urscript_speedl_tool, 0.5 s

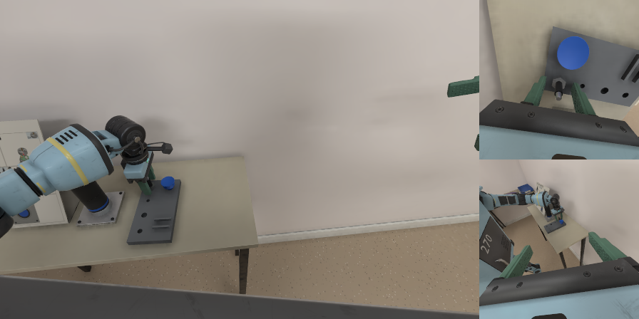R 308 168 250, -86 41 30, 31 -4 95, 110. L -286 562 436, -1 100 0, 6 0 -100, 50. Base. Head 4 46. Camera 602, 0 72 70, 100 0 0

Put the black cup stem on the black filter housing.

speedl(in_tool([0.000, 0.000, 0.000, 0.00, 0.00, 0.00]), a=5) # right
rq_move(0) # right
speedl(in_tool([0.000, 0.000, 0.010, 0.00, 0.00, 0.00]), a=5) # left
rq_move(140) # left
set_base([0.000, 0.000, 0.000])
set_head([0.00, 0.00])
